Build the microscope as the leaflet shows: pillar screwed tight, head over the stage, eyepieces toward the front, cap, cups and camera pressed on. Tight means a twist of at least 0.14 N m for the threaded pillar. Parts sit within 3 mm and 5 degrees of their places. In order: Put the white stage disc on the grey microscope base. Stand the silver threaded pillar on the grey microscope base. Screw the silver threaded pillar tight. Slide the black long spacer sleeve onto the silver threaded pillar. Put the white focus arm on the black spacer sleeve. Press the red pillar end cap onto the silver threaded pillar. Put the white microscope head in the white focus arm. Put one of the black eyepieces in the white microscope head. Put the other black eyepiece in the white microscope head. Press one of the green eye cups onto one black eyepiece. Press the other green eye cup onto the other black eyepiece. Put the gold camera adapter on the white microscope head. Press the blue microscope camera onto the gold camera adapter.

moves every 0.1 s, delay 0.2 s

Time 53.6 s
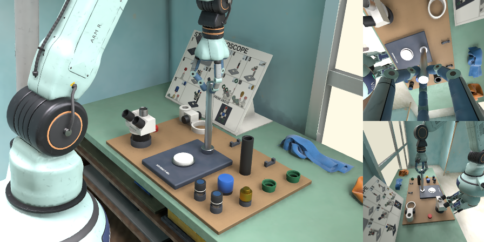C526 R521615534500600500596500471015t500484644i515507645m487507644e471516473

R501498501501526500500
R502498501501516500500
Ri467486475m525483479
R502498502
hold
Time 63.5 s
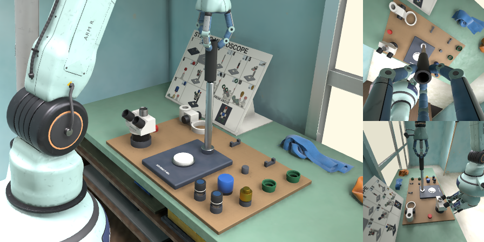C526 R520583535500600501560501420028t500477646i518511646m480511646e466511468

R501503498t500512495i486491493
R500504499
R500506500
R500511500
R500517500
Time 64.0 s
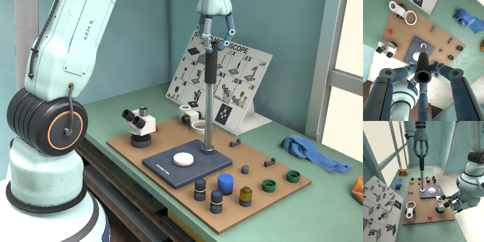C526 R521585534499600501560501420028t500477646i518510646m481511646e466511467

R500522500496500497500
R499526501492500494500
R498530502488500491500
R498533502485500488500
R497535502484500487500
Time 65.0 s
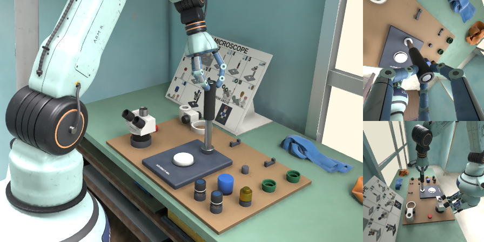C526 R520617535529588462553452430029t500480643i520512648m480512647e468523489

R500535500490500492500t500506499i481491489m518489490
R501531499
R501526497t500505500i480492489m518491490
R501521497
R501515497
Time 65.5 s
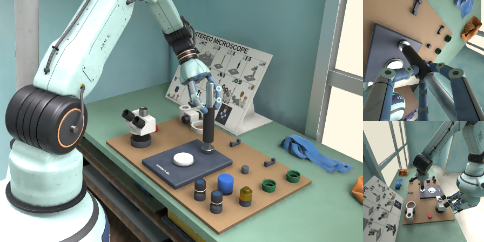C526 R519635536538578451547438437029t500481643i520511647m478511647e470535501

R501509497i480493490m520491489
hold
R501503497t500503500i480493490m520492490
hold
hold
Rt500501501i484495493m515493493
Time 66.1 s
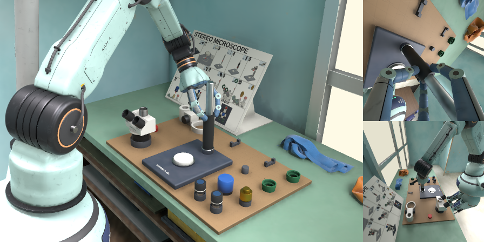C526 R519638536538578451547438437029t500482643i520512647m478513647e471536503

R500502497i494498498m505498498
R500501497t500499500i501500500m499500500
R500500498t500496500i502501500m497501500
R498494501t500494501i504502500m496502500
R494487506t500485503i510506499m491505499
R490480512t500486503i509505499m494504499
R488477516t500492502i505503499m496502499
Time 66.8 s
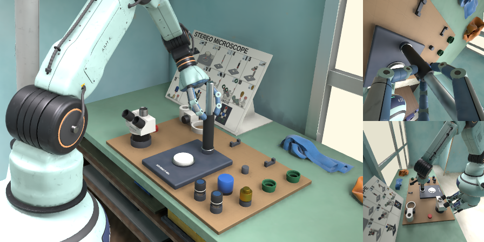C526 R518636537538578450547437438042t500474644i526515648m473516647e469536503

R492484510i501501500m499500500
Rt500499501i499500500
hold
R500500500
R499500502500499500500
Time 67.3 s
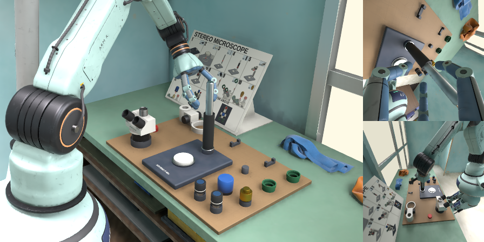C526 R515629541538577450547437438055t500465647i531518647m469518647e467535503

R493502508499492503500
R486503515499483507500t500499500i501500500
R479503523499475510500
R476504528498470513500m499501500
R477505531498468514500
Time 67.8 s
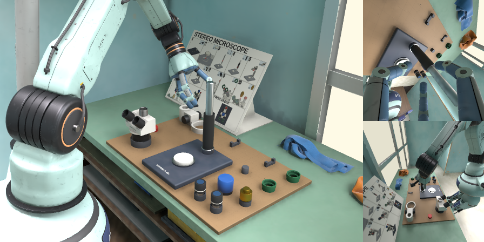C526 R509630548542580458565441452055t500464647i531518647m469518647e463533504

R480506532499467514500t500499500i501501500
R484508531499467514500
R487510530499467514500t500499500m499500500
R491513531499467514500
R495515531499467514500t500499500m499501500
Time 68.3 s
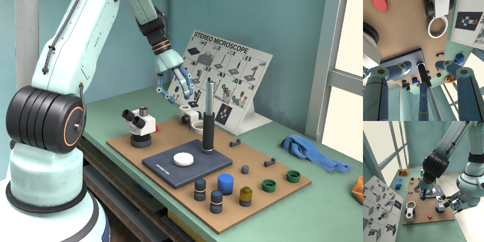C526 R499634565539590480592462505058t500463647i532519647m468518647e459533505

R500517532499467513500i501500500
R503519533498467514500t500499500
R507521533498468514500
R510523534499467514500t500499500i501501500m499500500
R511523534499467514500
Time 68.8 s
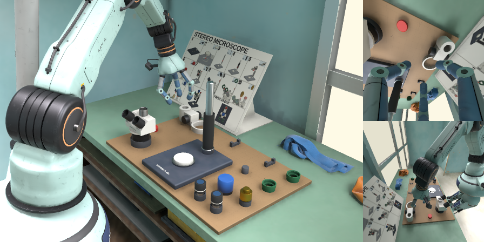C526 R499644584521598496578486561060t500462647i533519647m467519647e464544512

R511521532499469513500
R510518525499475511500
R507513517500482507500
R503507509501490504500
R501502503
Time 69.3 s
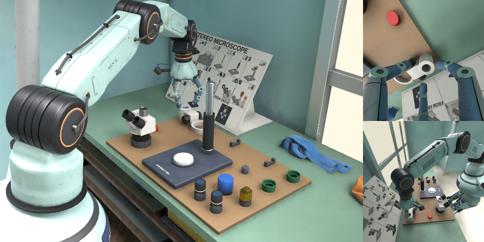C526 R503654599501600499540501592061t500461647i533519647m467519647e471569521

hold
hold
hold
hold
hold
R500506499
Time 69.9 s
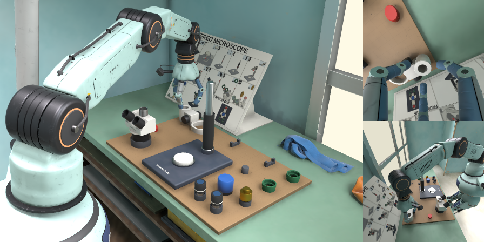C526 R503655599500600500538500593061t500461647i533519647m467519647e472571521

R500511497
R500513498
R500512500t500501500i499499500m501500500
R500510500t500507499i492495498m508495498
R500507500t500505500i496497500m505497500
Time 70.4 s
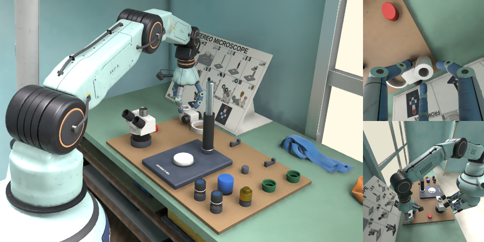C526 R503660599500600500538500593061t500461647i533519647m467519647e472572522

Rt500507500i495497500m505497500
R499502500t500510497i487493496m512493496
Rt500521492i474485488m526485488
Rt500527487i467481479m535480478
Ri469483480
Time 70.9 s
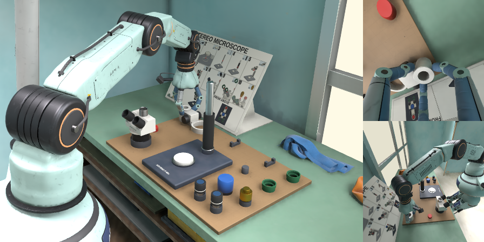C526 R503662599500600500538500593039t500473645i523513645m475515645e472573522

R500499499t500524488m532480479
R500497499
R500494500i470485481
R500489500
R500485501
R500483500
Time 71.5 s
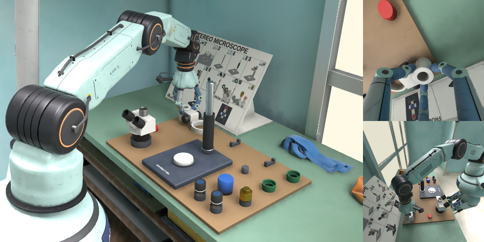C526 R503661599500600500538500593037t500474645i522512644m476515645e472572522

R500482500
R499488500
R499496500499500499500
R500499500
hold
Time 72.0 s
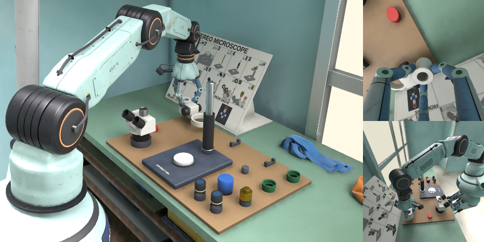C526 R503654599500600500538500593037t500474645i522512644m476514645e472569521

R500497498500501500500i471486482m532479478
R499488490500507500500
R499477480499513500500
R499467470499519500500
R499461464499524500500
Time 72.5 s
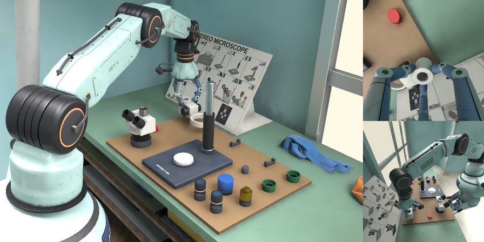C526 R503651596500600500544500590037t500474645i521512644m475514645e472560518

R498458462498526500500i472486484
R498459461498525500500
R498459461498525500500
R498458460498526500500
R500459461498526500500
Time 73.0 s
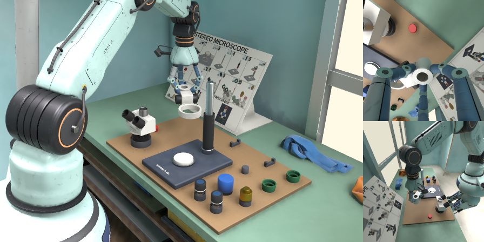C526 R502630576500600499579501562036t500474645i521512644m475514645e470534501

R502461462498526501500
R506462461498526501500
R511462460498527500500
R517464461498528500500
R523466463497528501500
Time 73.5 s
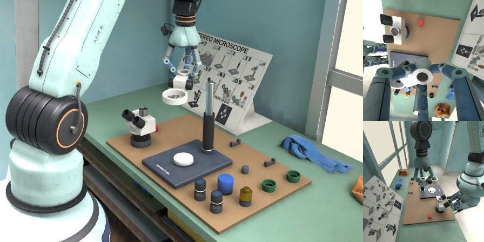C526 R503609555499600498599502517036t500474645i521512644m475514645e466517481

R531472467498527501500
R535479471498525501500
R528493479498518500500
R517504487499511500500
R507506494
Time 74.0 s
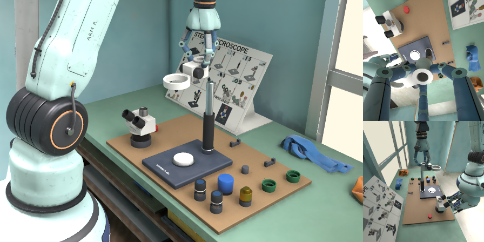C526 R517595537496600497595503469036t500474645i521512644m475514645e468514471

R502502499499501500500
Ri473487485m533478477
hold
hold
hold
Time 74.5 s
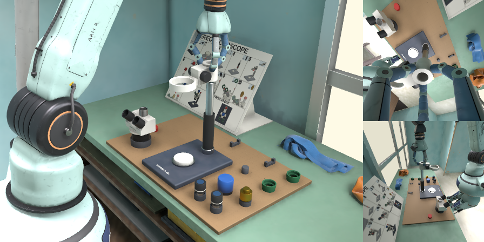C526 R520597535496600497593502462036t500474645i521512644m475514645e469514471

hold
R502499500499498502500
R503500501498496503500
R502503501
R501505501
R500505500500500501500
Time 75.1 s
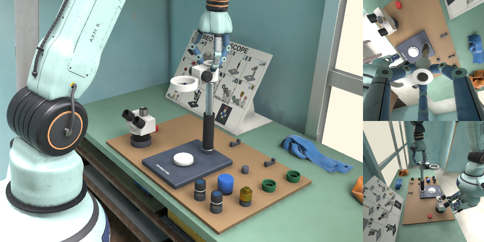C526 R521598535494600495594504466036t500474645i521512644m475514645e470515473

R499507499
R499514499i474488486
R499522500
R500527500
R500526499
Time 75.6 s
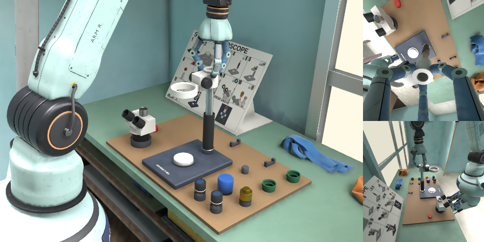C526 R521605535494600495594504466036t500474645i521512644m475514645e472517474

R500526499
R499526500
R499526500
R500523499
R500515499
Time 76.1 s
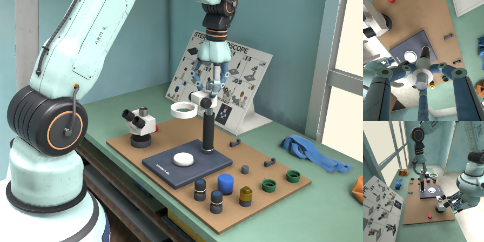C526 R521621535494600495594504466036t500474645i521512644m475514645e475520478

R500507499t499524487i475488487m533478476
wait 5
R500500500500500500500t500513495i487494495m519487491
Rt500500501i499500500m501500500
R500499500t500498500i502501500m498501500
R500497499t500496500i503502500m497502500
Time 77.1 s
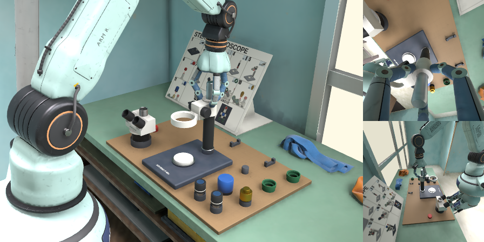C526 R521625535494600495594504465037t500473645i521511644m475514646e476521479

R501492499t500492500i508505501m494504500
R501484500t500490501i511507502m493504501
R501474502t500493501i508505502m495503501
R502467504t500497501
R502468503
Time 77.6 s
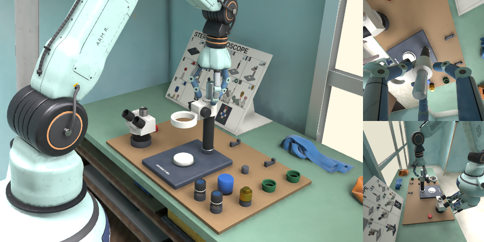C526 R521620535494600495594504466058t500462646i531517646m467518646e475519477

R502473503i501501500
R501485502
hold
R500500500
hold
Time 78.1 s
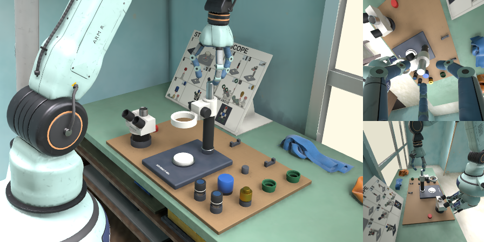C526 R522607536494600495594504466062t500461647i534519646m466519647e473518476

R499498500
R494490504500499500500
R487482511500498499500t500501500m502500500
R475484522501498499500t500504499i495497499m506497498
R465490531501498499500t500502500i498499500m502499500
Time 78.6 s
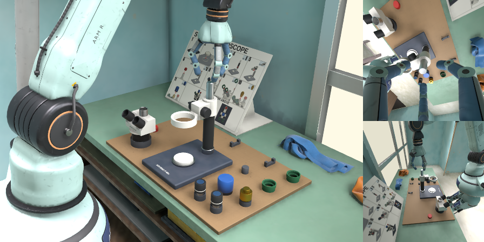C526 R519603538494600495594504467061t500461647i534519646m467519647e471517476

R460496535501497500500t500505499i495497499m506497499
R459500536501497500500t500499501i501501501m499500501
R461507535501498499500t500500501i500500501
R463515533501498499500m499500500
R466526531501497500500t500502500
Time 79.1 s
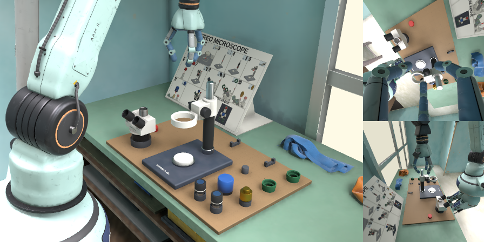C526 R499601557496600496596502471055t500464647i531518646m470517647e464518483

R469535527501497500500i499499500m501500500
R475543521502497500500t500505499i494497499m505497499
R481547516502497499500t500502500i499499500m501500500
R486550511i499500500
R488551509501498499500t500501500i499500500m501500500
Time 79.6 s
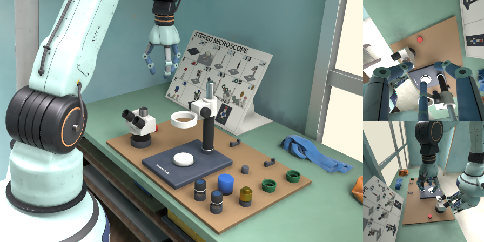C526 R484621570498600497597501477048t500468647i528516646m473516646e461525495

R490553508502497499500t500501500i499500500m500500501
R490553509m500499500
R491552509501498500500
R491550509501497499500t500501500i499499500m501499500
R493540507m501500500
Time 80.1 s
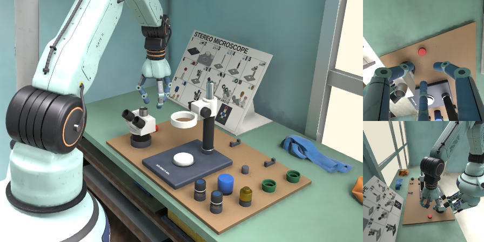C526 R478650575499600498598501480047t500468647i528516646m472515646e462537507

R495527505
R498513502501499500500
hold
R500500500
hold
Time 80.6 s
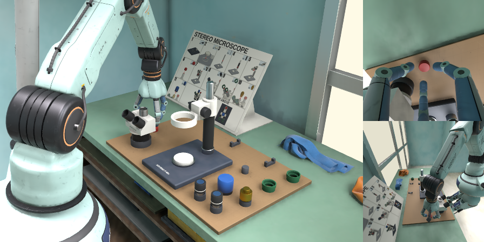C526 R476662578500600499599500483046t500469647i527515646m473516646e462544513

hold
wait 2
R500506500
R500512500
R501515500
R501513501
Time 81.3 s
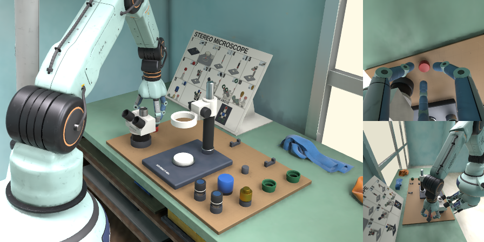C526 R476664578500600500599500483046t500469647i527515646m473516646e462545514

R500509500t500506498i493496498m507496498
R500506500t500505500i496498500m504498500
R500504500501500500500t500511500i491495500m509495500
Rt500506498i492495497m508495497
R500501500t500503500i498499500m502499500
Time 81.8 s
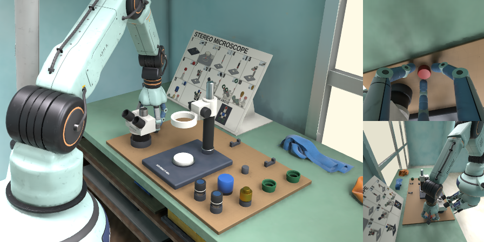C526 R476669578500600500599500483036t500474646i522513646m477513646e463548515

Rt500503499i496498499m504498499
Rt500514495i484492493m516492493
R500500500t500522489i473485483m527485483
R500498500t500524487i470483479m530483479
R500496500
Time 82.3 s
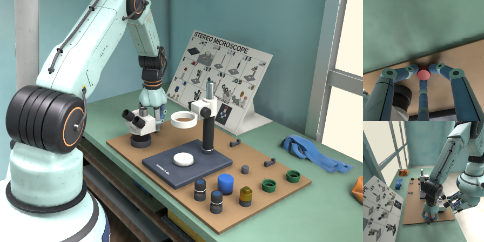C526 R476670578500600500599500483024t500481645i518510645m482510646e463548515

R500491500i471485480
R500486500t500521488
R500484500
R500486500
R500492500
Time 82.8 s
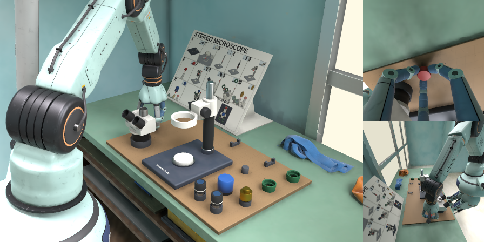C526 R476665578500600500599500483023t500482645i517509645m482510645e462545513

hold
hold
hold
R503488497i470486480m530483479
R507474493
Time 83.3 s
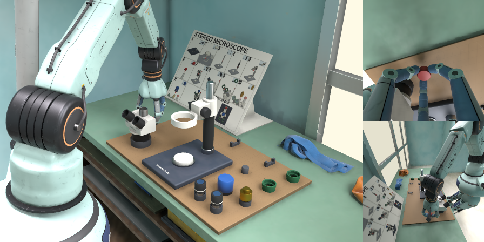C526 R476662578500600500599500483023t500482645i517509645m482510645e462544513

R511462489
R513455487499500500500
R515452486
R517452485
R520452482
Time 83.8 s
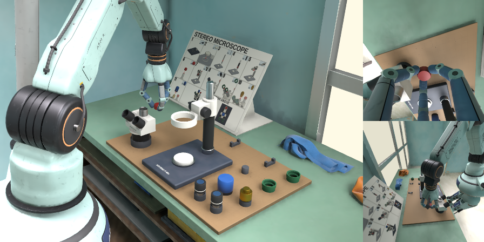C526 R482642572500600500599500483023t500482645i517510645m481510645e463531502

R522453479
R525458476i470486480m531484479
R527462474
R531467472
R533472470498500499500
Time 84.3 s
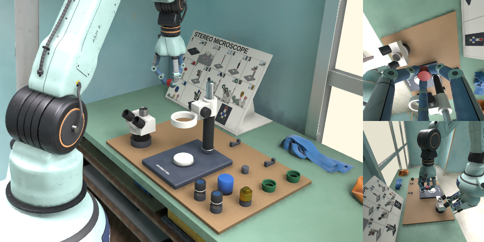C526 R494618560500600500599500483023t500483645i517510645m481510645e464520486

R536476467
R537480465
R536483464
R533487466t500520489i470487480m532485478
R523499476
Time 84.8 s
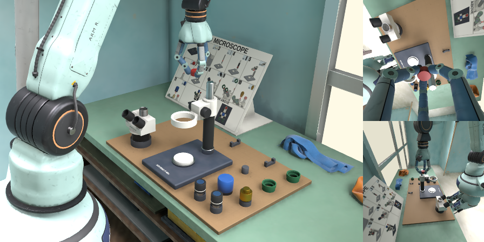C526 R513605542500600499599499483023t500483645i517510645m481510645e467514474

R513510488
R505510496
hold
hold
hold
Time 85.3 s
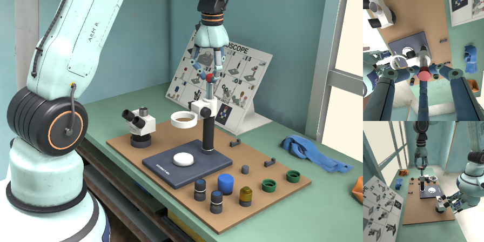C526 R520607535501600499599499483023t500483645i517510645m482510645e469514472

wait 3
R499501500
R499503500500500501500
R500504501
R500505501
R500507500i469488479m533485477
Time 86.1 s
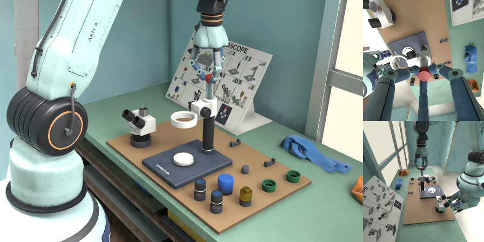C526 R520607535500600499599500483023t500483645i517510645m482510645e469514472

R500507500
R500506500m532485478
R500504500
R500504500t500519490
R500505500
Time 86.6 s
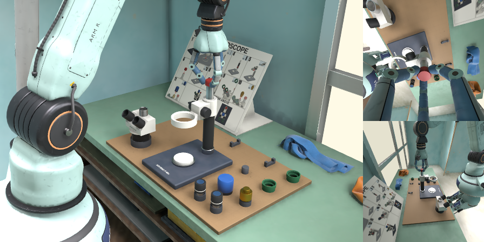C526 R520610535500600499599500483023t500483644i517510645m481511645e470515473

R500505500
hold
R500502500
R500500500
R500498501
R500497501
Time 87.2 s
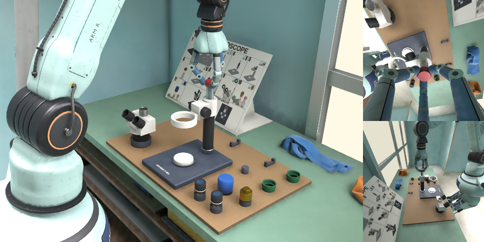C526 R520611535500600499599500483023t500483645i517510645m481511645e470515473

hold
Rt499518491m533486478
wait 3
R499497500t500509496i483493492m518492491
Rt500500499i499500500m501500500
R500496500t500498500i501501500m498501500
R500496500t500496500i503502500m497502500
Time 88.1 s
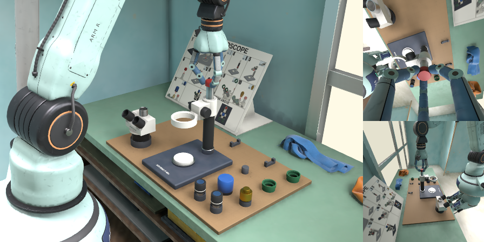C526 R520610535500600499599500483025t500482645i517511646m480511646e470515472

R500493500t500490500i508504499m493504499
R500490500t500489501i509504500m493504500
R500486501i506503500m496502500
R500485501i503501501
R500490500
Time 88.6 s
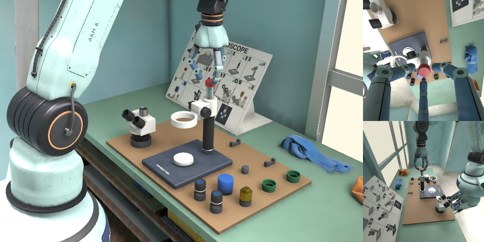C526 R520605535500600499599500483045t500470646i526515646m473516646e469514472

hold
R500499500
hold
R498499501
R489496506499496501500
R477493512499491503500
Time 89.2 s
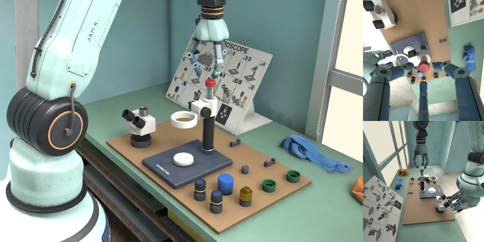C526 R520602535500600499599500483046t500469646i527516646m473516646e468514471

R465498516499486505500
R457506518499482506500i499500500
R455516519499480506500
R457525519499480507500
R462532518499482507500
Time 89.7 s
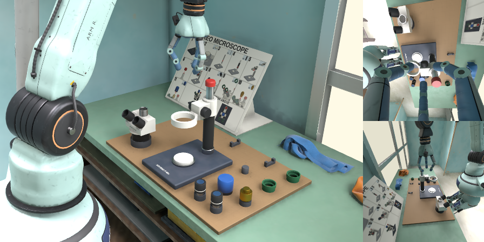C526 R500604544493600495599508511046t500469646i527516646m473516646e464514475

R466536517499483506500
R467538515499483506500t500503499i495497499m504498499
R468539514499483506500t500499500i500499500m499500500
R468539515500484506500t500500501i501500501m500500501
R469537515500485505500t500499501i502501501
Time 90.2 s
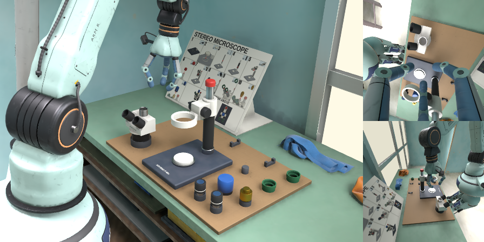C526 R481624553484598489588519543042t500470646i524514646m474515646e464521488

R475530511500487504500
R483520507500491503500
R492510503500496502500
hold
hold
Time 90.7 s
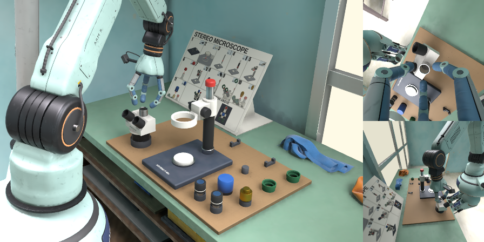C526 R469637558480597484577525559045t500469647i526515647m473515647e462528498

hold
hold
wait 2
R501505499
R502510499
R501513499
